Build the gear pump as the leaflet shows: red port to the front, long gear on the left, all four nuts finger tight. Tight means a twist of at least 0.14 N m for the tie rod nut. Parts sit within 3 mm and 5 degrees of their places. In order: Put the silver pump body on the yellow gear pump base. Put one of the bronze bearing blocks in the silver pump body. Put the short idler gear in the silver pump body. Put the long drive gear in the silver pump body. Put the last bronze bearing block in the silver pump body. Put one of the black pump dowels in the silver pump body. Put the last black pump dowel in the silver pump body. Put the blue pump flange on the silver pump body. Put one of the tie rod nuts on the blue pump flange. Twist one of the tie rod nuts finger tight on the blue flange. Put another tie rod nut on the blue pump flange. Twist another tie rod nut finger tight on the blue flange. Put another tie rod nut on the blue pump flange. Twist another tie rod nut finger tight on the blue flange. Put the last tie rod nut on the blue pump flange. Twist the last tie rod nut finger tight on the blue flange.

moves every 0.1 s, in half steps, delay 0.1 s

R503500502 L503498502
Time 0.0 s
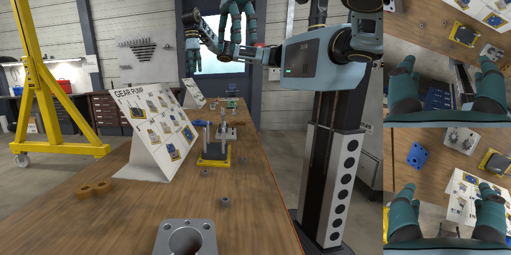C515 R505491481501600500516500401111t519434631i519566631m481566631r481434631e552468531 L530480382500600502484498599112t519566631i519434631m481434631r481566631e594457355

R507498510
R513496523e506492522
R525494547e518484556
R539494575e530472586
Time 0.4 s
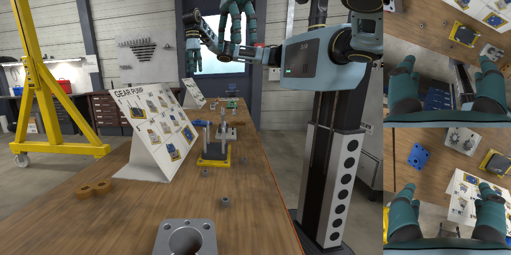C515 R505491483501600500516500401111t519434631i519566631m481566631r481434631e552468533 L530480382500600502484498599112t519566631i519434631m481434631r481566631e594457355

R552494597e546468608
R562494610e559466613 L503500502
R567494614e569466608
R567494614e574480601
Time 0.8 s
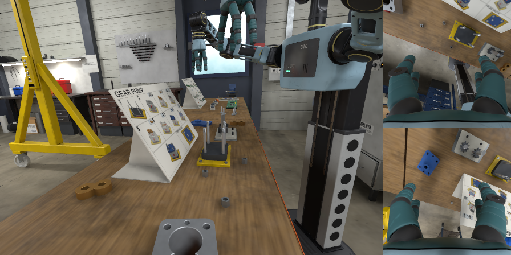C515 R513490498500600500516500401111t519434631i519566631m481566631r481434631e559463549 L530480382500600502484498599112t519566631i519434631m481434631r481566631e594457354

R564494614
R564496614
R565496613
R568496612
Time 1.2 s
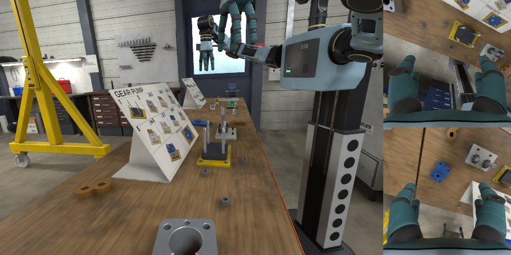C515 R524489517500600500516500401111t519434631i519566631m481566631r481434631e572462566 L530480382500600502484498599112t519566631i519434631m481434631r481566631e594458355

R564496607
R556498601
R544500584e559520538
R533504563e548510526
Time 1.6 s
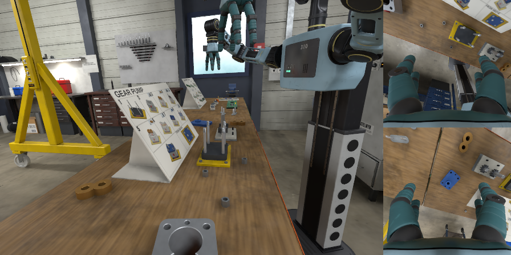C515 R534489535500600499516499401111t519434631i519566631m481566631r481434631e585468578 L530480382500600502484498599112t519566631i519434631m481434631r481566631e594458355

R522508540
R514512518
R506512505
hold
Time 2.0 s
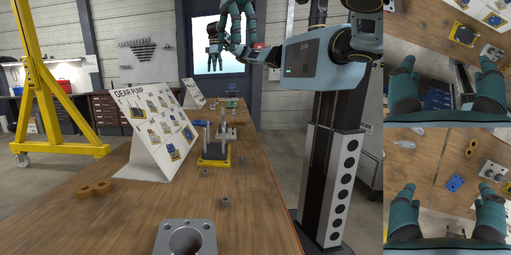C515 R537491542501600500516500401111t519434631i519566631m481566631r481434631e592470582 L530480382500600502484498599112t519566631i519434631m481434631r481566631e594458355

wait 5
R504498498
hold
R506498499
hold
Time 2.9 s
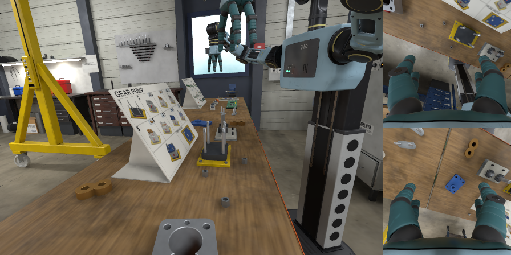C515 R537491541501600500516500401111t519434631i519566631m481566631r481434631e592470582 L530480382500600502484498599112t519566631i519434631m481434631r481566631e594458355

hold
hold
B500501499
B501508492
B504521479
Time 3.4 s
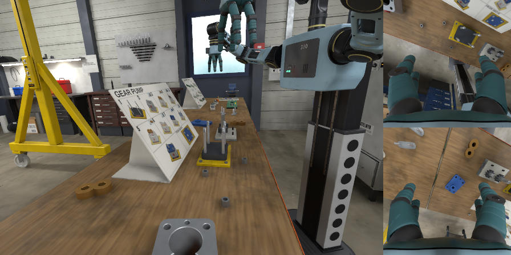C515 R537491542501600500515500401111t519434631i519566631m481566631r481434631e592470582 L530480382500600502484498599112t519566631i519434631m481434631r481566631e594458355

B507535465
B510546454
B512555446
L502500494 B514560440
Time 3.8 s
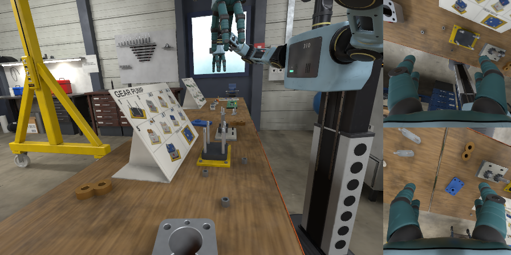C515 R544491539501600500506500400111t519434631i519566631m481566631r481434631e602470573 L523480380500600502493498600112t519566631i519434631m481434631r481566631e584458346

B514561439
B514558442
B512551448
B509542457
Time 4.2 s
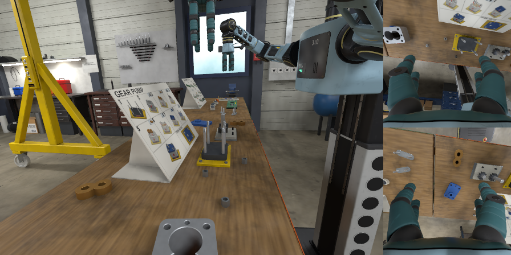C515 R556491528501600500489500401111t519434631i519566631m481566631r481434631e619470554 L507480376501600502510498599112t519566631i519434631m481434631r481566631e562458334

B506530470
B503516484
hold
hold
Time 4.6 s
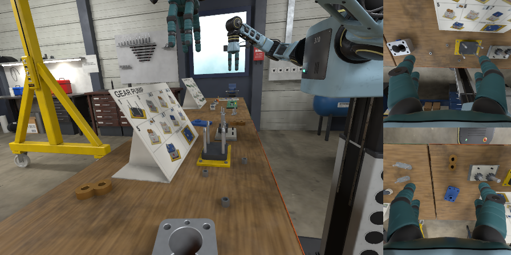C515 R561491522501600500480500402111t519434631i519566631m481566631r481434631e627470542 L498481375501600502519497598112t519566631i519434631m481434631r481566631e549457329

hold
hold
hold
hold
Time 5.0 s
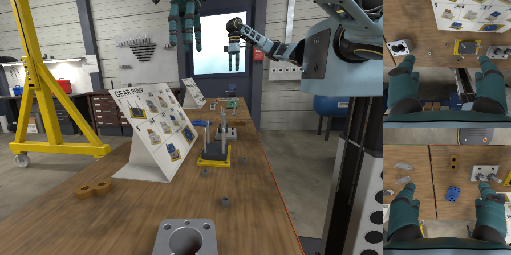C515 R562492524501600499480500402111t519434631i519566631m481566631r481434631e627470542 L499480377501600502519498598112t519566631i519434631m481434631r481566631e549457329

hold
hold
L503500500
L501508488500492500500e506498492
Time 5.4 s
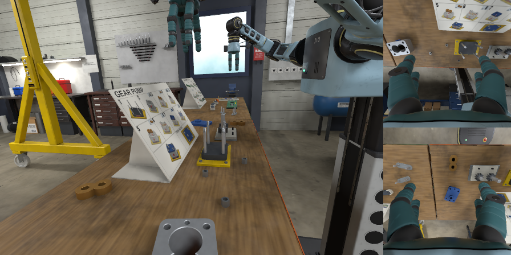C515 R561491523501600500480500402111t519434631i519566631m481566631r481434631e627470542 L499480376501600502519498598112t519566631i519434631m481434631r481566631e549458329

L501520473500482500500e514496478
L500540444500466500500e526498457
L498558420500454500500e532512441
L500574402500442500500e538528431
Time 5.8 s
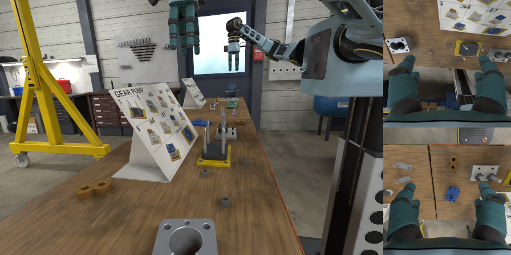C515 R561491524501600499480500402111t519434631i519566631m481566631r481434631e627470542 L499483373501600502510498599112t519566631i519434631m481434631r481566631e551457325

L500578394500438500500
L498582393500436500500
L497582395500434500500
L497582395500434500500
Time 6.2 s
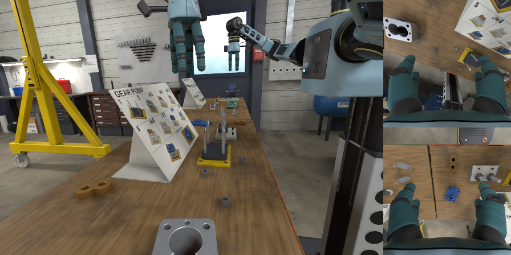C515 R561491523501600499480500402111t519434631i519566631m481566631r481434631e627470542 L498496356500600502476498597112t519566631i519434631m481434631r481566631e558463313

L498578398499434502500
L499576399497434500500
L498576403497434500500
L501576400500436500500
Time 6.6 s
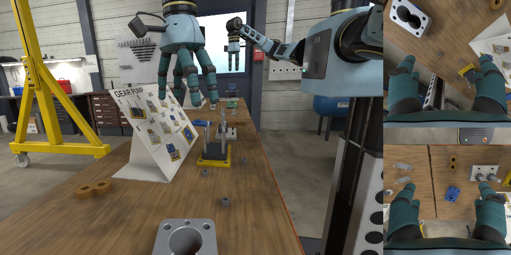C515 R561491523501600499480500402111t519434631i519566631m481566631r481434631e627470542 L497510339499600502441498581112t519566631i519434631m481434631r481566631e564470305

L503578394500436500500
L504580390499438502500
L504582390497442500500
L503580394497446500500
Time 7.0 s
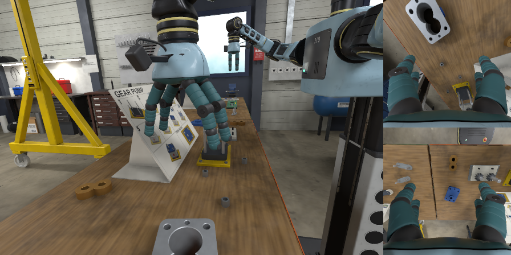C515 R561491523501600499480500402111t519434631i519566631m481566631r481434631e627470542 L497523321499600502415498553112t519566631i519434631m481434631r481566631e570475300

L502578398499450502500
L500572412499450502500
L500566424499450502500
L499552449499458502500
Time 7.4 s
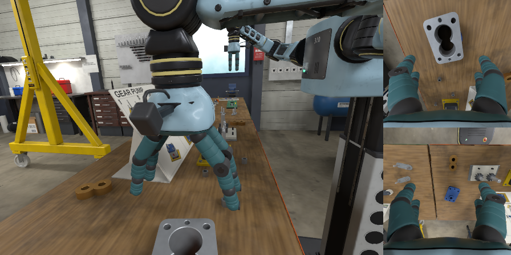C515 R561491523501600500480500402111t519434631i519566631m481566631r481434631e627470542 L497537304499600501403499524112t519566631i519434631m481434631r481566631e573478298

L500542470499470502500
L501532488499484502500
L501526498499492502500
L502518501
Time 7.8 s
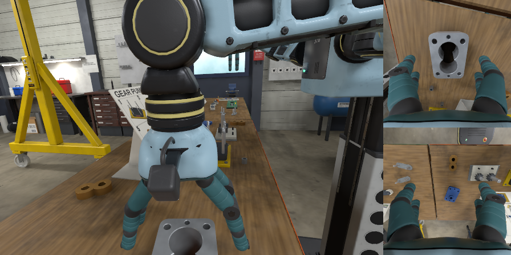C515 R561491523501600500480500402111t519434631i519566631m481566631r481434631e627470542 L497545297499600501400499504112t519566631i519434631m481434631r481566631e573480299

hold
hold
L502498501
hold
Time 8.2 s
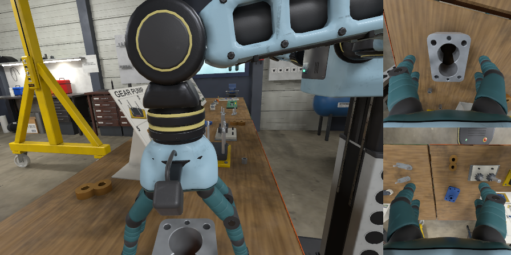C515 R561491523501600500480500402111t519434631i519566631m481566631r481434631e627470542 L497548297498600500400498503112t519566631i519434631m481434631r481566631e573480299

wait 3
L503496500
hold
hold
L503498502
hold
hold
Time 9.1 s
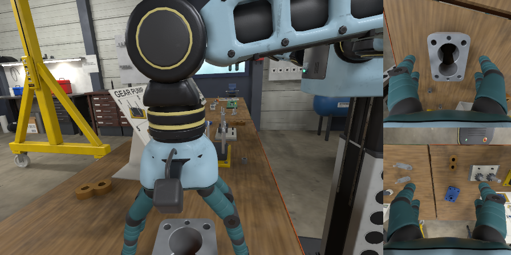C515 R561491523501600500480500402111t519434631i519566631m481566631r481434631e627470542 L497547297498600500400498503112t519566631i519434631m481434631r481566631e573480299

hold
L502510501
L499524502
L499546504
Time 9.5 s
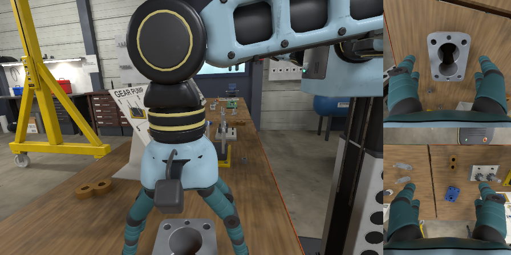C515 R561491523501600500480500402111t519434631i519566631m481566631r481434631e627470542 L497548297498600500400498503112t519566631i519434631m481434631r481566631e573480299

L498560506
L499562504
L500554503
L503538502
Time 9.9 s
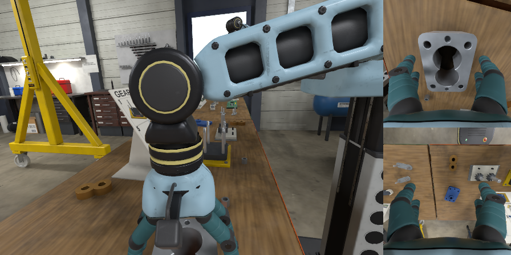C515 R561491523501600500480500402111t519434631i519566631m481566631r481434631e627470542 L496558298498600500400498503112t519566631i519434631m481434631r481566631e571482300

L503526502
hold
hold
L503500500
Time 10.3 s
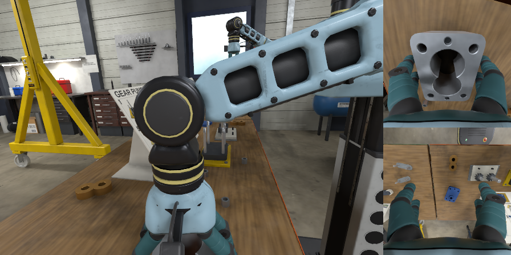C515 R561491523501600500480500402111t519434631i519566631m481566631r481434631e627470542 L496562298498600500400498503112t519566631i519434631m481434631r481566631e570484301

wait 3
Lt500495500i500505500m500505500r500495500
hold
Lt500495500i500505500m500505500r500495500
Lt500495500i500505500m500505500r500495500
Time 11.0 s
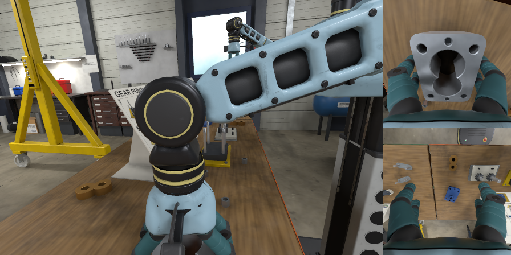C515 R561491523501600500480500402111t519434631i519566631m481566631r481434631e627470542 L497563298498600500400498503106t519561631i519439631m481439631r481561631e570484301

Lt500495500i500505500m500505500r500495500
Lt500495500i500505500m500505500r500495500
Lt500496500i500504500m500504500r500496500
Lt500501500i500504500m500504500r500496500
Li500504500m500504500r500496500
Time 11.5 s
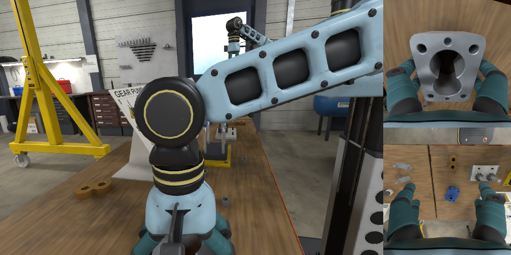C515 R561491523501600500480500402111t519434631i519566631m481566631r481434631e627470542 L496563298498600500400498503096t519556631i519444631m481444631r481556631e570484301

Li500501500m500504500r500501500
Li500499500m500504500r500501500
Lm500504500
Lm500504500
Lm500504500
Lt500494501i500508501m500507500r500491501
Lt500483502i500525501m500523500r500475502
Lt500473501i500540497m500538495r500459498
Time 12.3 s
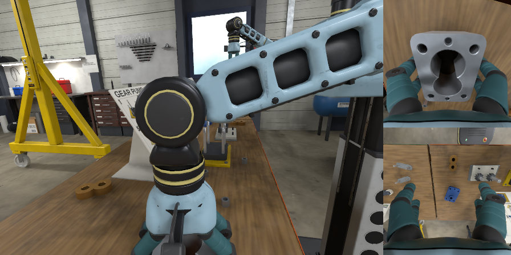C515 R561491523501600500480500402111t519434631i519566631m481566631r481434631e627470542 L497563298498600500400498503096t519558631i519445631m481450631r481556631e570484301

Lt500470500i500543495m500543493r500456496
Lm500542492
Lt499475498i500540493m500542491r500459493
Li500540493
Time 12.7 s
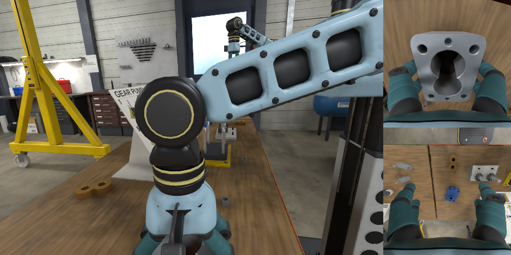C515 R561491523501600500480500402111t519434631i519566631m481566631r481434631e627470542 L497563298498600500400498503081t520550631i519453632m481454631r481550632e570484301

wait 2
L502494501
L502490501
L502482501
L502474501
L502466501t499475498i500539492m500542490r500459492
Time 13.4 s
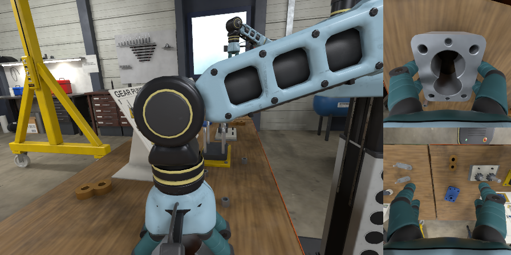C515 R561491523501600500480500402111t519434631i519566631m481566631r481434631e627470542 L497562298498600500400498503076t519547631i519456632m481456631r481547632e570484300

L503464502
L505462504m500542490
hold
hold
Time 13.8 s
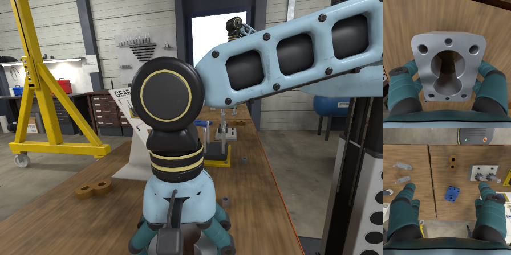C515 R561491523501600500480500402111t519434631i519566631m481566631r481434631e627470542 L496558298498600501400498503077t519548631i519455632m481455631r481548632e571483300

hold
hold
hold
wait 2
L505488504
